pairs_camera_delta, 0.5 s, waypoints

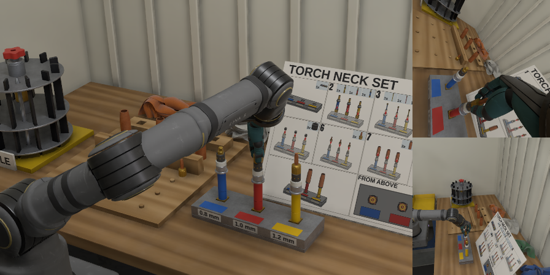R 100 35 1348, 5 90 43, -6 -43 90, 11, tips 12 28 104, 18 52 105, 3 50 105. Base. Camera 792, -5 -89 -45

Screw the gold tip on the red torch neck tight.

position x=-1 y=+2 z=+3 rotation rx=+4.1 ry=+68.7 rz=+33.9 grip=-11 thumb thumb_x=+2 thumb_y=+10 thumb_z=-3 index index_x=-1 index_y=-6 index_z=-2 middle middle_x=+0 middle_y=-3 middle_z=-1 | base forward=+0 left=+0 turn_left=+0.0
